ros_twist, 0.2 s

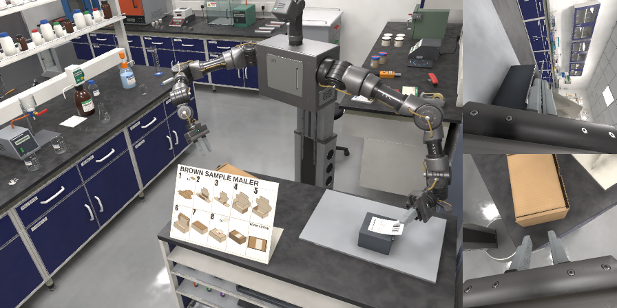R 519 -161 1029, -2 57 -82, 100 3 0, 30. L 336 725 997, 98 -10 -19, 14 -36 92, 0. Base. Camera 1414 1117 1995, -53 -65 -54, -73 68 -9

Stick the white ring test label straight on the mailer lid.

right_twist: {linear: {x: 0.000, y: 0.000, z: 0.000}, angular: {x: 0.00, y: 0.00, z: 0.00}}
right_gripper: {position: 0.030}
left_twist: {linear: {x: 0.001, y: -0.005, z: 0.022}, angular: {x: 0.00, y: 0.00, z: 0.00}}
left_gripper: {position: 0.001}
cmd_vel: {linear: {x: 0.000, y: 0.000}, angular: {z: 0.00}}
